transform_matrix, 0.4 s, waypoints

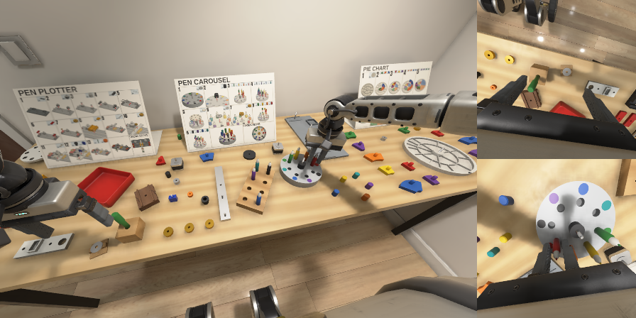R 474 -387 843, 0 0 -100, 44 90 0, 22. L 331 297 922, 0 0 -100, 0 100 0, 110. Base. Head -12 45. Camera 119 -17 1270, 69 -15 -71, -21 -98 0
right matrix: -0.900 0.436 0.003 0.474 0.436 0.900 -0.005 -0.387 -0.005 -0.003 -1.000 0.843; gripper: 0.022
left matrix: -1.000 -0.001 0.001 0.331 -0.001 1.000 0.000 0.297 -0.001 0.000 -1.000 0.922; gripper: 0.110
base: 0.000 0.000 0.000
head: -0.210 0.787

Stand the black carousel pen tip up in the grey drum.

right matrix: -0.900 0.436 0.003 0.474 0.436 0.900 -0.004 -0.387 -0.005 -0.003 -1.000 0.853; gripper: 0.027
